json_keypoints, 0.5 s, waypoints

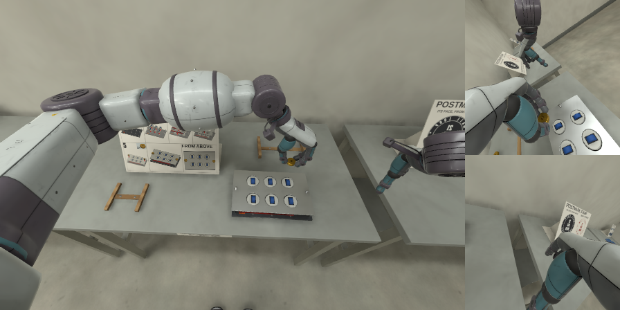R 491 -505 167, 0 -1 -100, 72 -70 0, 85, tips 21 -14 152, 22 129 153, 8 54 93. L 520 -179 199, -1 0 -100, -3 100 0, 20, tips 22 -38 153, 34 -78 154, 8 -78 154. Base. Head 3 50. Camera 145 3 661, 64 3 -77, 4 -100 0
{"right": {"points": [491.5, -504.0, 287.0, 453.3, -468.5, 166.8, 528.5, -542.0, 167.2], "thumb": [21.4, -13.8, 151.8], "index": [21.8, 129.1, 153.0], "middle": [8.2, 54.4, 92.7]}, "left": {"points": [520.9, -179.3, 318.7, 519.6, -158.7, 198.8, 520.8, -198.8, 198.6], "thumb": [21.5, -37.8, 152.7], "index": [34.0, -78.4, 154.5], "middle": [8.2, -78.2, 153.8]}, "base": [0.0, 0.0, 0.000], "head": [0.045, 0.873]}

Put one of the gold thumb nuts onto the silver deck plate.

{"right": {"points": [491.9, -503.9, 287.0, 454.6, -468.3, 166.7, 528.5, -542.0, 167.3], "thumb": [21.2, -13.5, 151.9], "index": [21.8, 129.2, 153.0], "middle": [8.2, 54.4, 92.6]}, "left": {"points": [480.5, -266.4, 235.2, 480.5, -253.7, 115.2, 480.1, -278.9, 115.2], "thumb": [22.6, -51.8, 148.7], "index": [32.6, -70.2, 152.2], "middle": [9.2, -72.2, 151.8]}, "base": [0.0, 0.1, 0.000]}
